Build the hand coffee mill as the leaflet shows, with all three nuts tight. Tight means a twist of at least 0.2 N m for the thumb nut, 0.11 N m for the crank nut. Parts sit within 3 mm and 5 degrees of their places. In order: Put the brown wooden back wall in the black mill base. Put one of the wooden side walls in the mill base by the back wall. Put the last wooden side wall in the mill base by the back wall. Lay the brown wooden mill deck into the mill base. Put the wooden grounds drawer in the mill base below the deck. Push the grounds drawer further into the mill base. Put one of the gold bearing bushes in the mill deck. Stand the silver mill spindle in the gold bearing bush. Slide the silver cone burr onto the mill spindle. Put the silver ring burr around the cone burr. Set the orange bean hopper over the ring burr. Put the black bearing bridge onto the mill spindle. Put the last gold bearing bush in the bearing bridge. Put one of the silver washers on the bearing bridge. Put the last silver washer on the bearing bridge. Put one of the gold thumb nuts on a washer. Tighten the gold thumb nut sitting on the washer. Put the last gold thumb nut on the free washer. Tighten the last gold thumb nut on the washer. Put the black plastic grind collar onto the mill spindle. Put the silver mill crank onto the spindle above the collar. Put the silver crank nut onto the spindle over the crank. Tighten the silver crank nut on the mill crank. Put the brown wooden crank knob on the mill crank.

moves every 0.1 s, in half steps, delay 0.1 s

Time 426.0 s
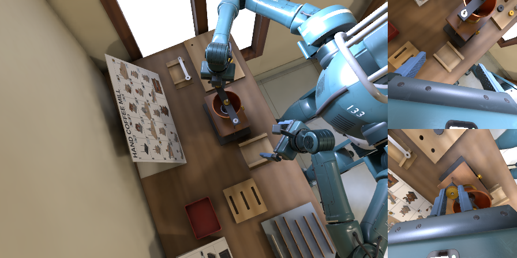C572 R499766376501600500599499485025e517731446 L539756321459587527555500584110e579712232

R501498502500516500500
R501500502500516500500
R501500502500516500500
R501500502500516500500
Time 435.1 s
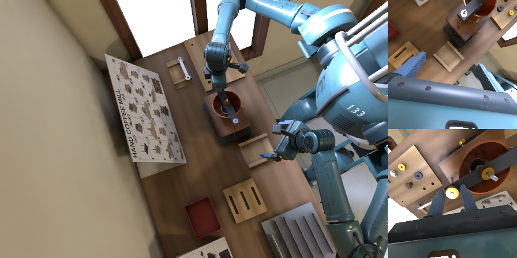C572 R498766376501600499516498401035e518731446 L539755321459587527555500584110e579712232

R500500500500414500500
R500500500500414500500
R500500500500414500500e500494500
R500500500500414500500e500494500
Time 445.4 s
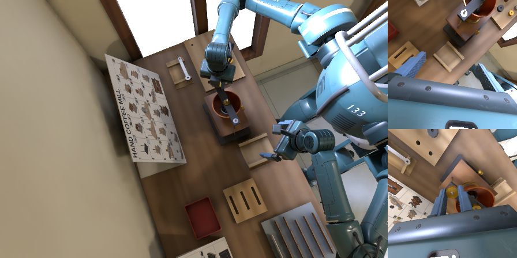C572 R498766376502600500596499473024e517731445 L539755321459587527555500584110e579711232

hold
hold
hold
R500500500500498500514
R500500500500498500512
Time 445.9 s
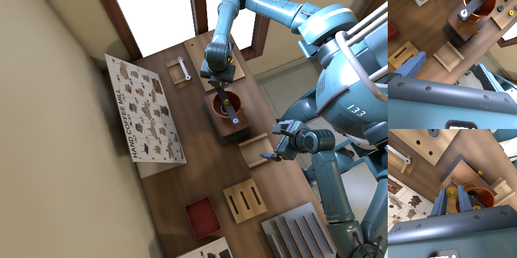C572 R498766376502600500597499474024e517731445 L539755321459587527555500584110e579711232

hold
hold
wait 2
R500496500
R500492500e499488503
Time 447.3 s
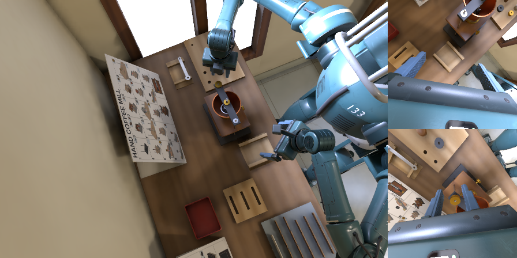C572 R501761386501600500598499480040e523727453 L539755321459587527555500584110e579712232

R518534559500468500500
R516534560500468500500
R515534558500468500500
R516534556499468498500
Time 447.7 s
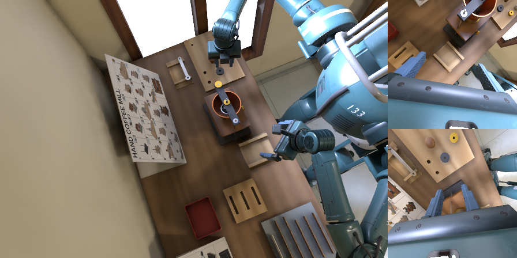C572 R505769399501600500600499504040e536726464 L539755321459587527555500584110e579712232

R517532557499468498500
R516532560500470500500
R515534558500470500500
R514538552500472500500
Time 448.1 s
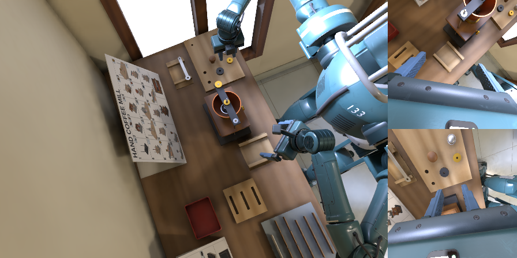C572 R508776412502600500596499527040e550722472 L539755321459587527555500584110e579712232

R513546539500484500500
R510556526
R506562522
R501562522
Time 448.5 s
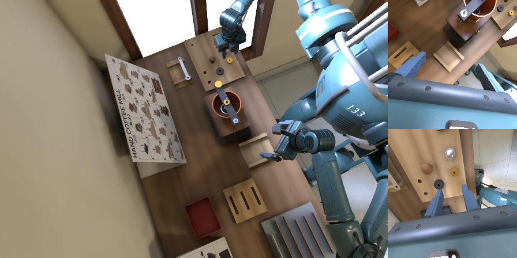C572 R511787420502600500593498537040e559719476 L539755321459587527555500584110e579712232

R504556519
R505548513
R504538507
R502530503
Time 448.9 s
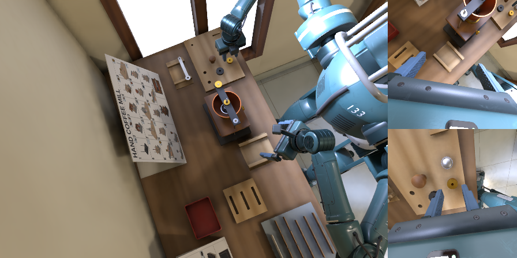C572 R511799423502600500593498537040e559719476 L539755321459587527555500584110e579712232

R501526502
R498524501
R498516501
R500510500
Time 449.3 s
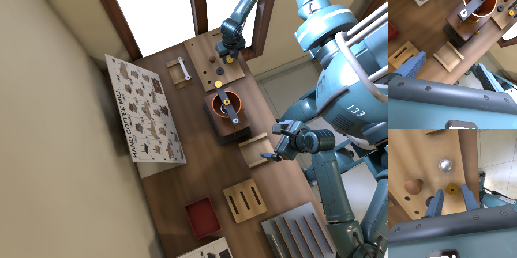C572 R511804424502600500593498537040e557719475 L539755321459587527555500584110e579712232

hold
hold
hold
R499502498500500500503
R499502498500500500496
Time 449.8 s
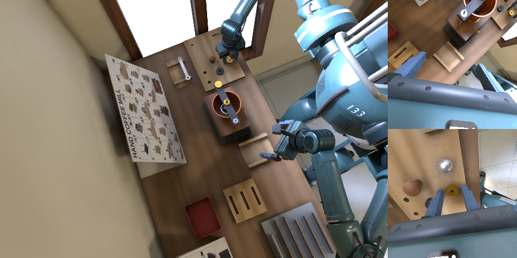C572 R511805424502600500593498537040e557720475 L539755321459587527555500584110e579712232

R500504500
R501506502500498500496
R499508503
R499508503
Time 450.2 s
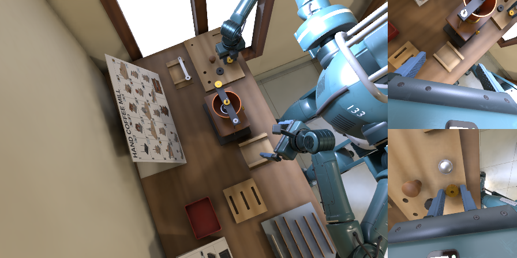C572 R511806424502600500593498538034e556720475 L539755321459587527555500584110e579712232

hold
R500504500
R500502500
R500500500500500500503
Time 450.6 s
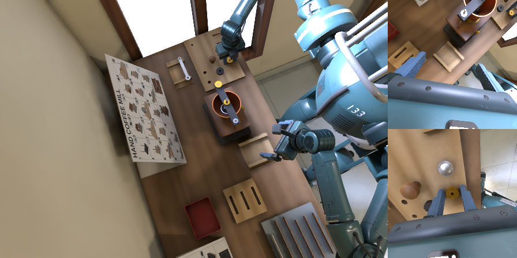C572 R511808424502600500593498538034e556720475 L539755321459587527555500584110e579712232

hold
hold
R500500500500500500496
hold
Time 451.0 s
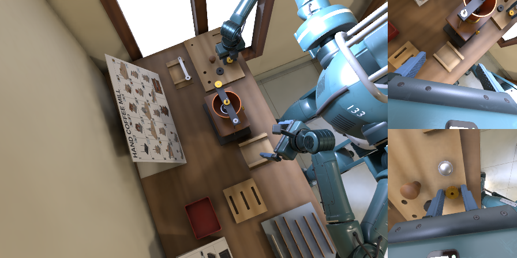C572 R511807424502600500593498538037e556720475 L539755321459587527555500584110e579712232

hold
hold
R499500498
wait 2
R500502500500500500493
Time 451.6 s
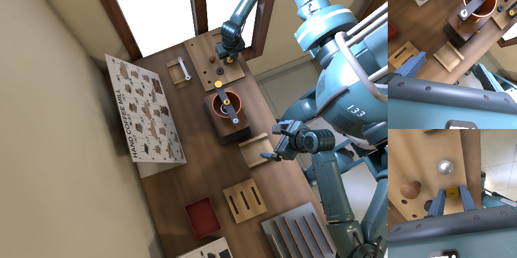C572 R511807424502600500593498538033e556720475 L539755321459587527555500584110e579712232

hold
R500500500500500500493
hold
hold
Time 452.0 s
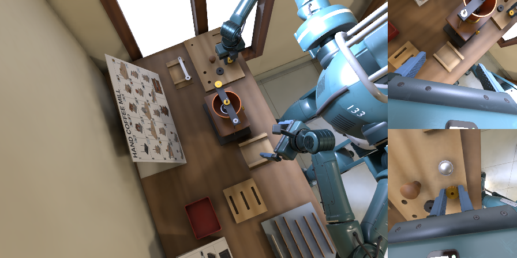C572 R511808424502600500593498538026e556720475 L539755321459587527555500584110e579712232

hold
R500496500
R500492500
R498484501
R498478501
R500470500
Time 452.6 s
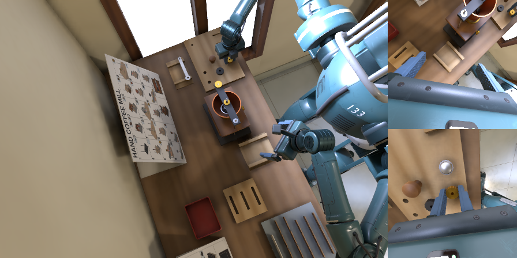C572 R511806424502600500593499538026e556720475 L539755321459587527555500584110e579712232

R501462497
R503448489
R501436481500502500500
R499428478
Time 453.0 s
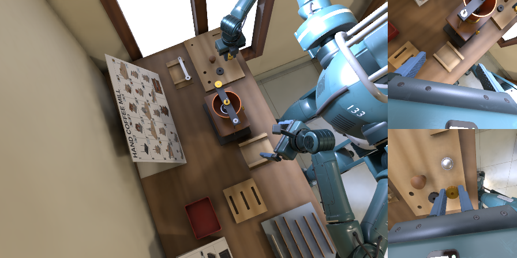C572 R511797423502600500593499538026e559718476 L539755321459587527555500584110e579712232

R497428479
R498432476
R499436470
R504448454
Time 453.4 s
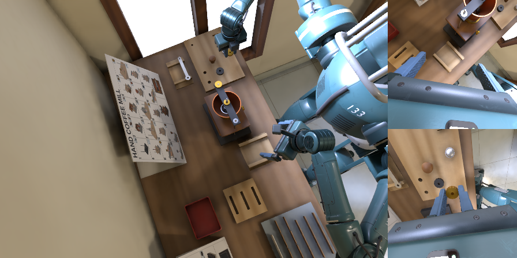C572 R511782418501600500593499537026e558718475 L539755321459587527555500584110e579712232

R509462435
R512470424
R511470422e426522464
R512468424e422516457
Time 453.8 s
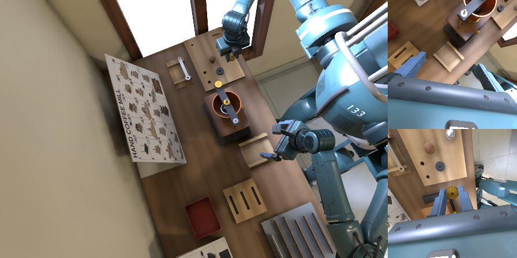C572 R513772405502600500593499537026e547723471 L539755321459587527555500584110e579712232

R511468427e426512450
R510466430e427510445
R509466428e428506438
R510468425
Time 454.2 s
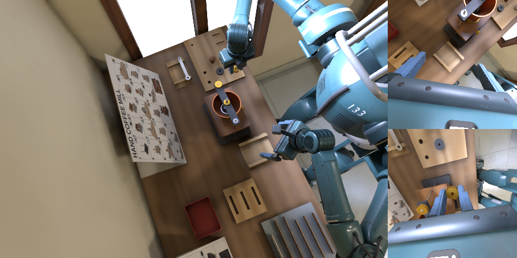C572 R515765389501600500593499537026e531726461 L539756321459587527555500584110e579711232

R512474424
R511484427e446486430
R510492430e454478432
R509492428e460470433 Le500504500
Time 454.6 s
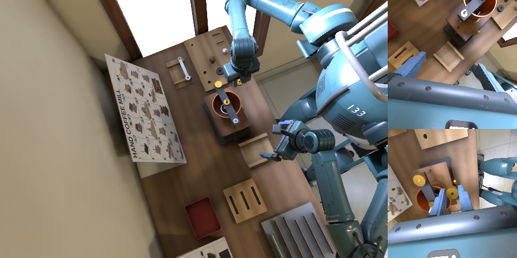C572 R517759373502600500593498537026e517725445 L539755321459587527555500584110e579711232

R508490426e464472429
R508490429e469480430
R508496433e476480433
R498500444e484478447
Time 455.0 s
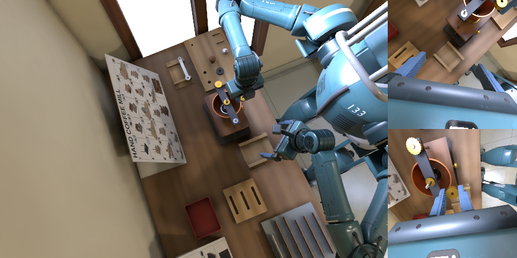C572 R519757357502600500593498537026e508720429 L539756321459587527555500584110e578712232

R486500455e490480462
R476500463
R471500466
R473504469
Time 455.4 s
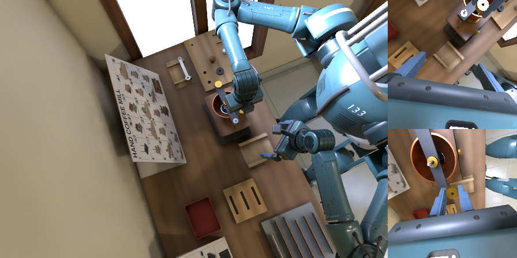C572 R517757346502600500593498537026e506716419 L539755321459587527555500584110e578711232

R479506475
R489512488
R498516497
R500514500
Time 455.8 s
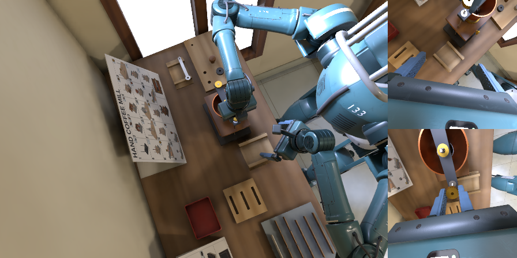C572 R513759341502600500593498537026e505717415 L539756321459587527555500584110e578712232

R500512500
R500508500
R500504500
hold
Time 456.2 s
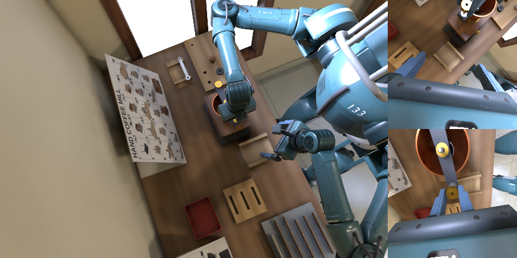C572 R513762341502600500593498537026e504718415 L539756321459587527555500584110e578712232

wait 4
R498500501
R498502501
hold
R503502501
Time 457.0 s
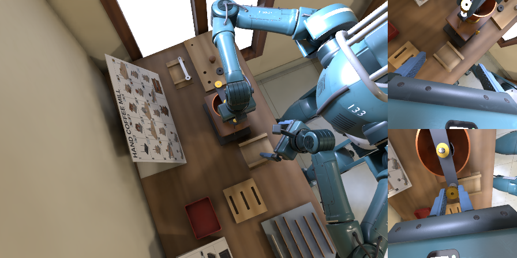C572 R512762341502600500593499537026e504719415 L539755321459587527555500584110e579712232

R503502501
R501502502
R501502502
hold
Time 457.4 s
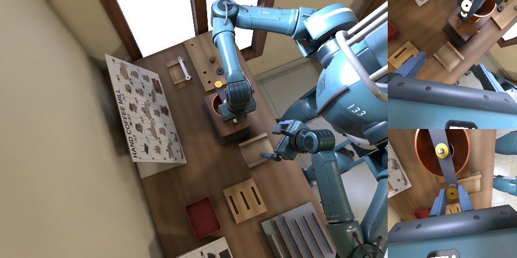C572 R513762341502600500593499537026e505719415 L539755321459587527555500584110e579712232

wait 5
R500502500
hold
R500502500
R500502500
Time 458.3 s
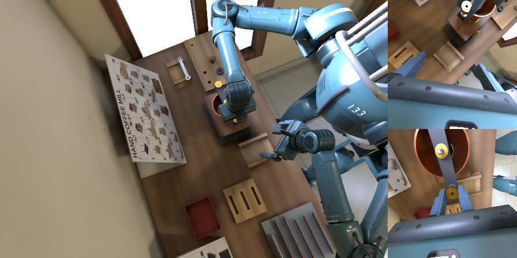C572 R513763341502600500593499537026e505719415 L539755321459587527555500584110e578712232

R500504500
R500504500
R500504500
R500504500
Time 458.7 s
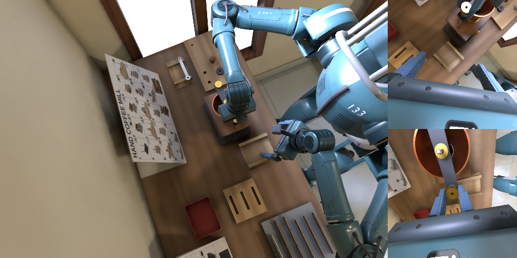C572 R513764341502600500593499537026e505720415 L539755321459587527555500584110e578712232

R500506500
R500506500
R500504500
R500504500
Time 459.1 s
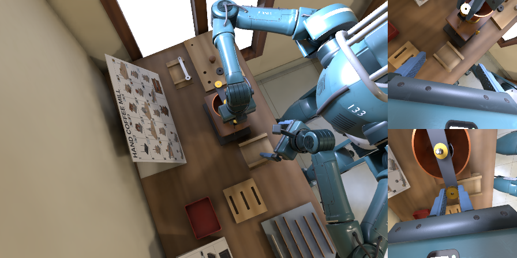C572 R513765342502600500593498537026e505720416 L539755321459587527555500584110e578712232

R500504500
R500504500
R500506500
R500500500
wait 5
R500500500500502500507
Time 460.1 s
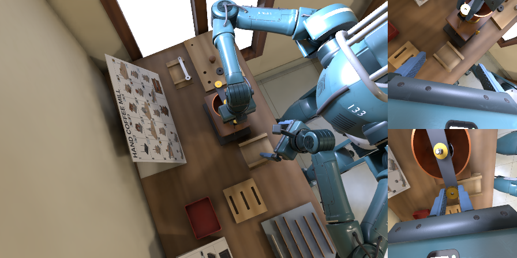C572 R513765341502600500593498537026e505720416 L539755321459587527555500584110e578712232

hold
hold
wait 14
R500500500500502500500
R500500500500514500500
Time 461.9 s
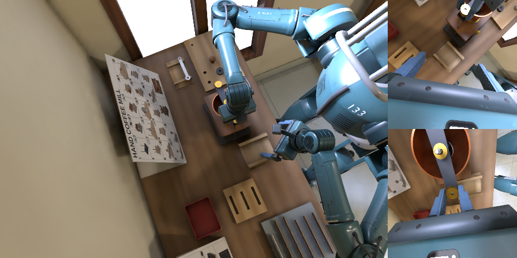C572 R513765341502600500593498536026e505720416 L539755321459587527555500584110e578712232

R500500500500526500500
R500500500500530500500
R500500500500530500500
R500500500500530500500
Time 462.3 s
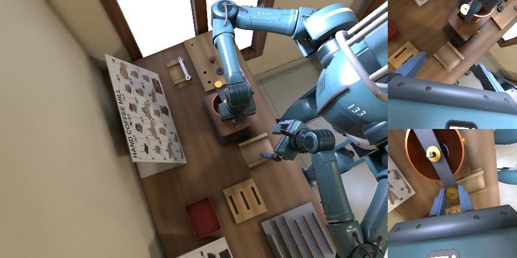C572 R513765341502600500598498518026e505720416 L539755321459587527555500584110e578712232

R500500500500530500500
R500500500500530500500
R500500500500532500500
R500500500500532500500
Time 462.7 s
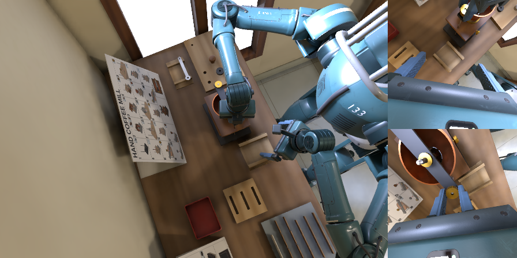C572 R513765341502600499600498495026e505720416 L539755321459587527555500584110e578712232

R500500500500530500500
R500500500500530500500
R500500500500530500500
R500500500500530500500
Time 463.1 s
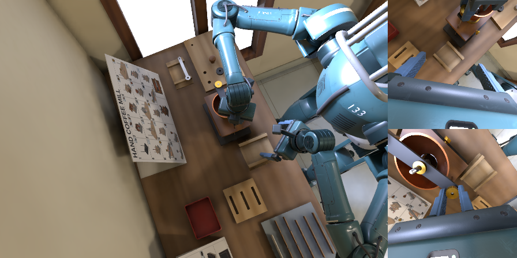C572 R513765341501600499596498472026e505720416 L539755321459587527555500584110e578712232

R500500500500530500500
R500500500500530500500
R500500500500530500500
R500500500500530500500
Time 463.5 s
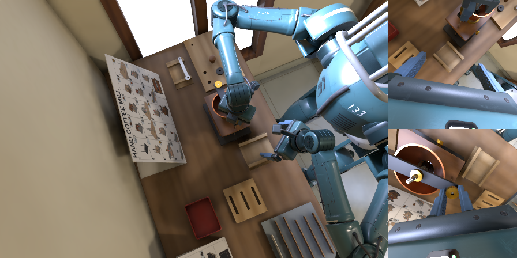C572 R513765341501600499587498451026e505720416 L539755321459587527555500584110e578712232

R500500500500528500500
R500500500500516500500
hold
hold
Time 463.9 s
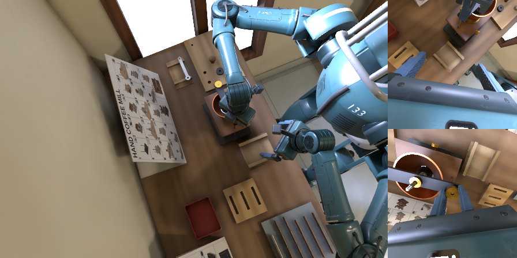C572 R513765341501600498578498438026e505720416 L539755321459587527555500584110e578712232

R500500500500508500500
R500500500500536500500
R500500500500564500500
R500500500500574500500
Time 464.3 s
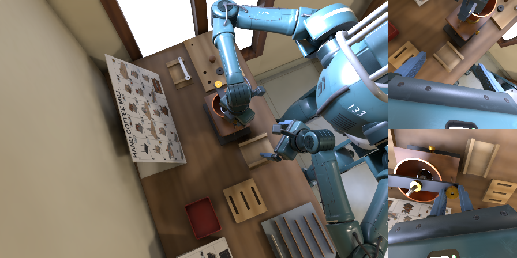C572 R513765341500600498566498424026e505720416 L539755321459587527555500584110e578712232

R500500500500576500500
R500500500500576500500
R500500500500578500500
R500500500500578500500
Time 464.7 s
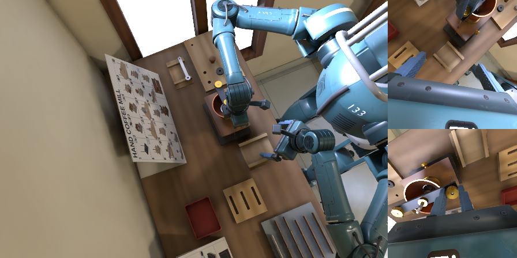C572 R512765341500600498513498401026e505720416 L539755321459587527555500584110e578712232

R500500500500576500500
R500500500500576500500
R500500500500576500500
R500500500500578500500
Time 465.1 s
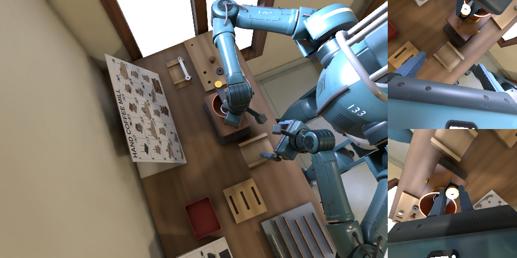C572 R512765341499600499457498410026e505719416 L539755321459587527555500584110e579712232

R500500500500570500500
R500500500500542500500
hold
hold
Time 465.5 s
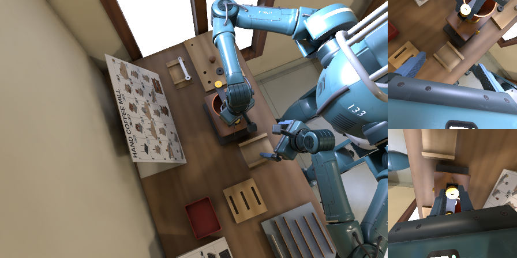C572 R512765341498600500425498434026e505719416 L539755321459587527555500584110e578712232

R500500500500500500515
hold
hold
hold
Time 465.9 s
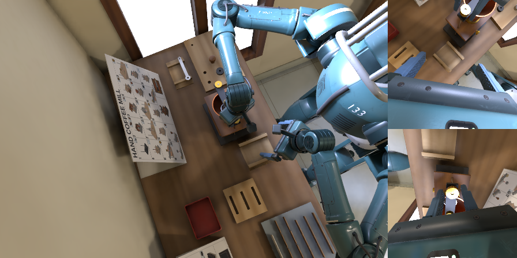C572 R512765341498600500425498434041e505719416 L539755321459587527555500584110e578712232

hold
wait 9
R500500500500494500500
R500500500500472500500
R500500500500450500500
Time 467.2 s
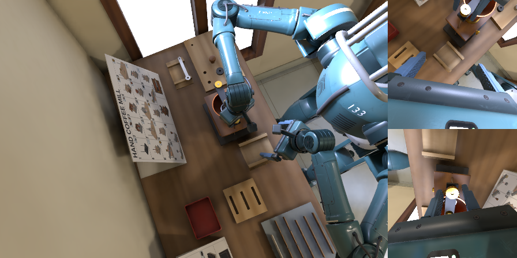C572 R512765341498600499428498431041e505719416 L539755321459587527555500584110e578712232

R500500500500440500500
R500500500500438500500
R500500500500438500500
R500500500500440500500
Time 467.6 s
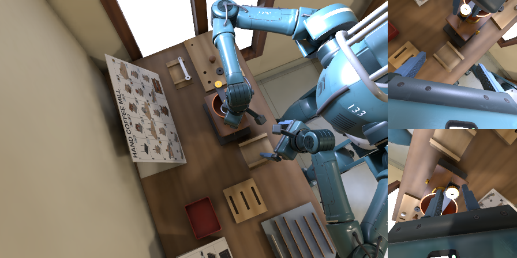C572 R512765341499600499465498406041e505720416 L539755321459587527555500584110e578712232

R500500500500440500500
R500500500501438502500
R500500500501438502500
R500500500500438500500
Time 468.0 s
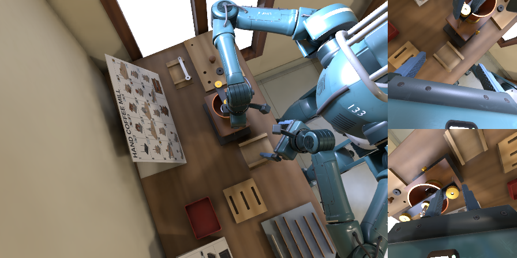C572 R512765341499600499511499401041e504721415 L539755321459587527555500584110e578712232

R498500501500440500500
R498500501500440500500
R500500500500438500500
R500500500500438500500
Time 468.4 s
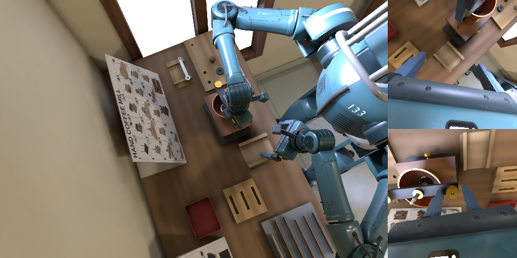C572 R512765341500600498554499416041e504721415 L539755321459587527555500584110e578712232

R500500500500440500500
R500500500500440500500
R502500499500438500500
R502500499500438500500
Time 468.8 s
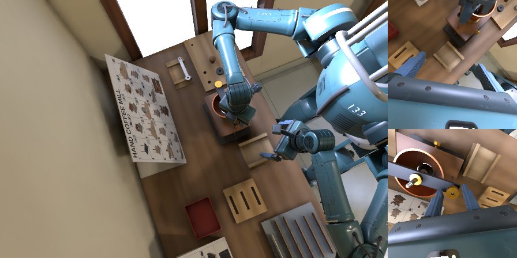C572 R513765341500600498586499449041e504722415 L539755321459587527555500584110e578712232

R500500500500440500500
R498500501500440500500
R498500501500438500500
R500500500500438500500
